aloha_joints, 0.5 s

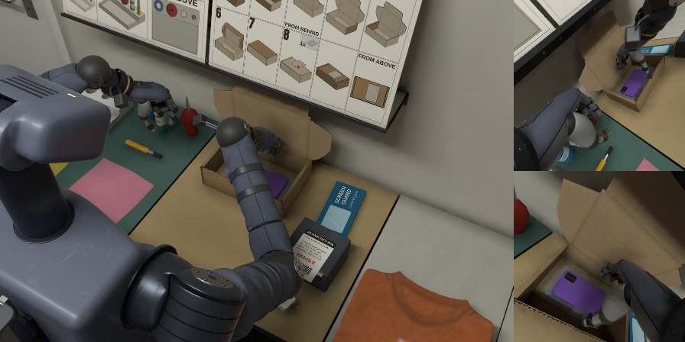R joints 41 3 -46 85 5 -86 46, 600 2 91, 0 0 -100, 100 -2 0, 84, tips 15 -3 125, 21 96 126, 4 96 125, -12 96 121, -27 96 106. L joints 44 58 -46 109 68 -59 13, 539 222 167, 0 -14 -99, -87 50 -6, 16, tips 15 -25 124, 15 -68 125, 7 -43 74, -10 -40 66, -21 -39 60. Torso joints 729. Base. Camera -189 -482 1135, 56 34 -76, 50 -87 -2
[0.775, 1.012, -0.802, 1.906, 1.188, -1.025, 0.228, 0.16, 0.015, -0.025, 0.124, 0.015, -0.068, 0.125, 0.007, -0.043, 0.074, -0.010, -0.040, 0.066, -0.021, -0.039, 0.060, 0.713, 0.054, -0.798, 1.492, 0.079, -1.509, 0.803, 0.87, 0.015, -0.003, 0.125, 0.021, 0.096, 0.126, 0.004, 0.096, 0.125, -0.012, 0.096, 0.121, -0.027, 0.096, 0.106, 0.729, 0.000, 0.000, 0.000]

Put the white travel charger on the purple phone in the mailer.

[0.775, 1.012, -0.802, 1.906, 1.188, -1.025, 0.228, 0.16, 0.015, -0.025, 0.124, 0.015, -0.068, 0.125, 0.007, -0.043, 0.074, -0.010, -0.040, 0.066, -0.021, -0.039, 0.060, 0.715, 0.057, -0.789, 1.547, 0.075, -1.570, 0.812, 0.87, 0.015, -0.003, 0.125, 0.021, 0.096, 0.126, 0.004, 0.096, 0.125, -0.012, 0.096, 0.121, -0.027, 0.097, 0.106, 0.729, 0.000, 0.000, 0.000]
